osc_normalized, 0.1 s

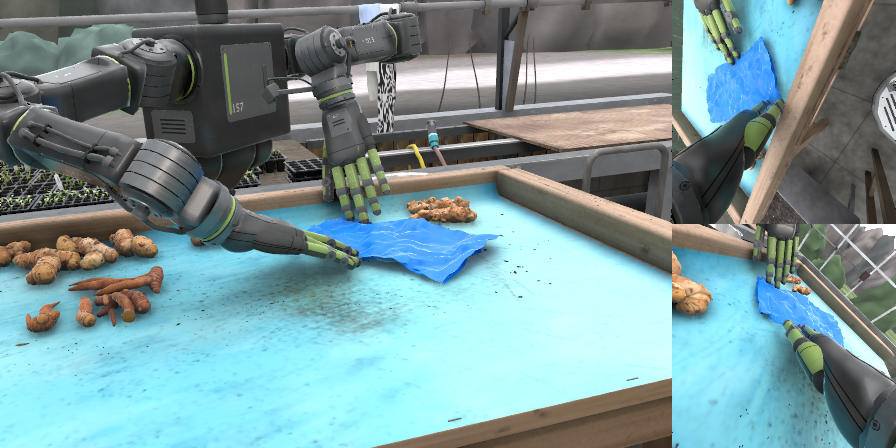R 443 -428 873, 3 15 -99, 47 87 14, 29, tips 56 104 74, 27 142 99, 5 155 100, -17 144 99, -40 123 85. L 398 -119 940, 9 55 -83, -42 78 47, 30, tips 53 -103 77, 26 -142 99, 4 -154 101, -17 -143 100, -39 -123 85. Camera 843 -971 1181, -48 82 -31, 87 49 -5

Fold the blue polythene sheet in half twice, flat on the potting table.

[0.000, 0.000, 0.000, 0.000, 0.000, 0.000, 0.41, 0.000, 0.000, 0.000, 0.000, 0.000, 0.000, 0.000, 0.000, 0.000, 0.000, 0.000, 0.000, 0.000, 0.000, 0.000, 0.000, 0.000, 0.000, 0.000, 0.000, 0.000, 0.36, 0.000, 0.000, 0.000, 0.000, 0.000, 0.000, 0.000, 0.000, 0.000, 0.000, 0.000, 0.000, 0.000, 0.000, 0.000]
